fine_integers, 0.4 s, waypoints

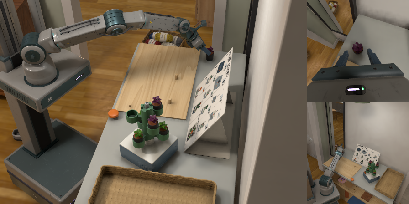R 557 670 75, 37 50 -78, 80 -60 0, 60. Camera 1448 -886 1399, -45 56 -69, 80 60 -3
55728,66998,7508,-24210,-12153,-8533,5988

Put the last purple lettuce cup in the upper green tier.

57130,68787,4700,-24192,-12137,-8572,5988
